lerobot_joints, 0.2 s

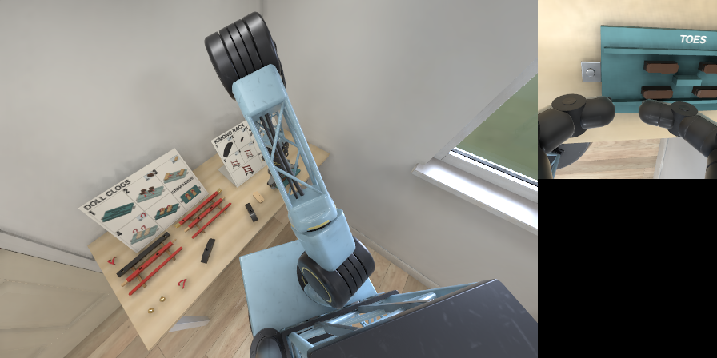R joints -22 42 -27 127 49 15 11, 580 -38 56, 7 -11 -99, 55 -83 13, 19, tips 0 -23 158, 30 125 157, 0 20 160, -30 125 157. Torso joints 504. Base. Camera 10 183 905, 56 -16 -81, -27 -96 0
{"j1.pos": -22.3, "j2.pos": 42.3, "j3.pos": -26.9, "j4.pos": 127.1, "j5.pos": 49.2, "j6.pos": 15.0, "j7.pos": 10.9, "grip.pos": 13, "thumb_x.pos": 0.0, "thumb_y.pos": -22.8, "thumb_z.pos": 157.6, "index_x.pos": 30.3, "index_y.pos": 124.7, "index_z.pos": 156.8, "middle_x.pos": 0.0, "middle_y.pos": 20.0, "middle_z.pos": 159.9, "ring_x.pos": -30.3, "ring_y.pos": 124.7, "ring_z.pos": 156.8, "t1.pos": 503.7, "forward.pos": 0.0, "left.pos": 0.0, "turn_left.pos": 0.0}

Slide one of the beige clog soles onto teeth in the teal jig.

{"j1.pos": -20.9, "j2.pos": 43.3, "j3.pos": -25.2, "j4.pos": 126.9, "j5.pos": 49.8, "j6.pos": 13.4, "j7.pos": 10.0, "grip.pos": 13, "thumb_x.pos": 0.0, "thumb_y.pos": -22.2, "thumb_z.pos": 157.4, "index_x.pos": 30.3, "index_y.pos": 124.8, "index_z.pos": 156.7, "middle_x.pos": 0.0, "middle_y.pos": 20.7, "middle_z.pos": 160.0, "ring_x.pos": -30.3, "ring_y.pos": 124.8, "ring_z.pos": 156.7, "t1.pos": 503.8, "forward.pos": 0.0, "left.pos": 0.0, "turn_left.pos": 0.0}
